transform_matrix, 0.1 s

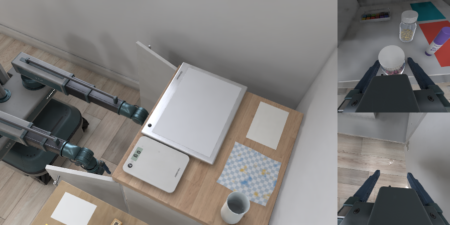R 655 -129 352, 27 1 -96, 5 -100 0, 80. L 892 168 428, 77 0 -64, 0 -100 0, 80. Camera 1172 -545 1997, -21 48 -85, 90 44 3
right matrix: 0.961 0.054 0.270 0.655 0.052 -0.999 0.015 -0.129 0.271 0.000 -0.963 0.352; gripper: 0.080
left matrix: 0.642 0.001 0.767 0.892 0.001 -1.000 0.001 0.168 0.767 0.000 -0.642 0.428; gripper: 0.080

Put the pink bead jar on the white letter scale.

right matrix: 0.961 0.054 0.270 0.655 0.052 -0.999 0.015 -0.129 0.270 0.000 -0.963 0.352
left matrix: 0.641 0.001 0.767 0.899 0.000 -1.000 0.001 0.169 0.767 -0.001 -0.641 0.428
